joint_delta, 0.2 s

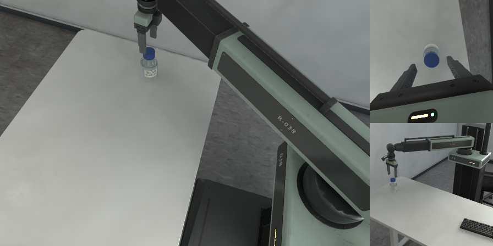R joints 37 212 0 -90 149, 637 -437 185, 0 0 -100, -9 -100 0, 80. Torso joints 662. Camera 391 243 854, 3 -50 -86, -96 -26 11

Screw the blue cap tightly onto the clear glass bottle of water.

T528
